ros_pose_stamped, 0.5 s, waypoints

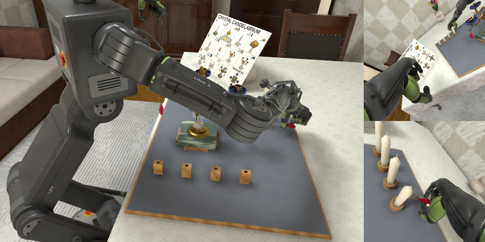R 616 -297 31, 5 7 -100, 100 1 5, 7, tips 18 31 106, 18 61 107, 6 45 65, -10 43 57, -21 41 52. L 381 331 304, 14 -11 -98, -78 60 -17, 26, tips 16 -18 106, 16 -75 107, 6 -43 74, -10 -40 66, -22 -39 59. Base. Camera -181 -834 616, 44 71 -54, 86 -52 1
right_pose: {position: {x: 0.6155, y: -0.2965, z: 0.0311}, orientation: {x: -0.703, y: -0.710, z: -0.044, w: 0.005}}
right_gripper: {position: 0.0070}
right_thumb: {thumb_x: 0.0175, thumb_y: 0.0307, thumb_z: 0.1059}
right_index: {index_x: 0.0180, index_y: 0.0607, index_z: 0.1074}
right_middle: {middle_x: 0.0063, middle_y: 0.0447, middle_z: 0.0648}
right_ring: {ring_x: -0.0097, ring_y: 0.0425, ring_z: 0.0571}
right_little: {little_x: -0.0214, little_y: 0.0407, little_z: 0.0522}
left_pose: {position: {x: 0.3806, y: 0.3310, z: 0.3045}, orientation: {x: -0.438, y: 0.895, z: -0.079, w: 0.037}}
left_gripper: {position: 0.0261}
left_thumb: {thumb_x: 0.0163, thumb_y: -0.0183, thumb_z: 0.1061}
left_index: {index_x: 0.0163, index_y: -0.0754, index_z: 0.1073}
left_middle: {middle_x: 0.0063, middle_y: -0.0434, middle_z: 0.0742}
left_ring: {ring_x: -0.0103, ring_y: -0.0400, ring_z: 0.0657}
left_little: {little_x: -0.0215, little_y: -0.0390, little_z: 0.0593}
base: {forward: 0.0000, left: 0.0000, turn_left: 0.000}

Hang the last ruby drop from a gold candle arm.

right_pose: {position: {x: 0.6116, y: -0.3059, z: 0.1054}, orientation: {x: -0.703, y: -0.710, z: -0.044, w: 0.005}}
right_gripper: {position: 0.0036}
right_thumb: {thumb_x: 0.0175, thumb_y: 0.0312, thumb_z: 0.1050}
right_index: {index_x: 0.0185, index_y: 0.0579, index_z: 0.1058}
right_middle: {middle_x: 0.0063, middle_y: 0.0448, middle_z: 0.0648}
right_ring: {ring_x: -0.0098, ring_y: 0.0427, ring_z: 0.0570}
right_little: {little_x: -0.0209, little_y: 0.0403, little_z: 0.0528}
left_pose: {position: {x: 0.3807, y: 0.3310, z: 0.3043}, orientation: {x: -0.438, y: 0.895, z: -0.079, w: 0.037}}
left_gripper: {position: 0.0263}
left_thumb: {thumb_x: 0.0162, thumb_y: -0.0181, thumb_z: 0.1060}
left_index: {index_x: 0.0160, index_y: -0.0750, index_z: 0.1072}
left_middle: {middle_x: 0.0063, middle_y: -0.0434, middle_z: 0.0743}
left_ring: {ring_x: -0.0103, ring_y: -0.0400, ring_z: 0.0658}
left_little: {little_x: -0.0214, little_y: -0.0390, little_z: 0.0594}
base: {forward: -0.0002, left: 0.0001, turn_left: 0.000}
